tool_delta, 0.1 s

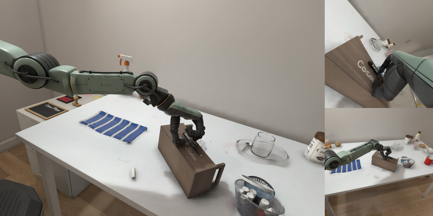R 146 386 524, 28 88 -39, 93 -14 35, 14, tips 22 33 129, 23 80 131, 8 52 89, -13 49 80. Camera 510, 5 44 90, 99 -12 0

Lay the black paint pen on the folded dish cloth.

R502486502501512500496t500502500i501497500m500500500r500500500
